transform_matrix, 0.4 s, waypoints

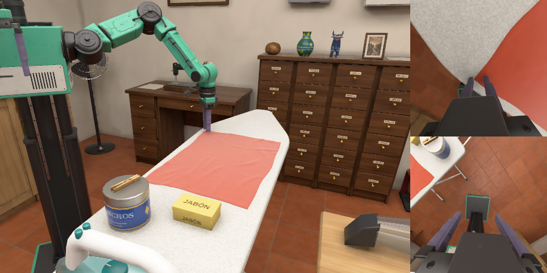R 331 7 1199, 0 0 -100, 0 -100 0, 80. L 119 617 898, 0 -1 -100, 100 -2 0, 24. Camera 1132 210 1309, -86 34 -38, 37 93 0
right matrix: 1.000 0.000 -0.002 0.331 0.000 -1.000 -0.001 0.007 -0.002 0.001 -1.000 1.199; gripper: 0.080
left matrix: 0.023 1.000 0.000 0.119 1.000 -0.023 -0.006 0.617 -0.006 0.000 -1.000 0.898; gripper: 0.024

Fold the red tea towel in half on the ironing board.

right matrix: 1.000 0.000 -0.001 0.330 0.000 -1.000 0.000 0.006 -0.001 0.000 -1.000 1.199
left matrix: 0.022 1.000 -0.001 0.119 1.000 -0.022 -0.003 0.617 -0.003 0.000 -1.000 0.890
